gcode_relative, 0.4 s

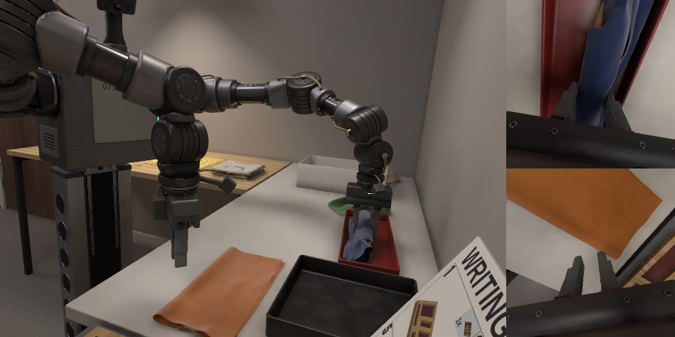R 516 -145 871, 0 0 -100, 89 -46 0, 22. L 665 353 822, 2 1 -100, -93 -37 -2, 37. Base. Camera 963 -494 1161, -62 76 -22, 77 64 5

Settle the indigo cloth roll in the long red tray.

T2 G91 G1 X-12.3 Y-7.6 Z30.8 A-0.2 B0.5 C-0.5 S35.2
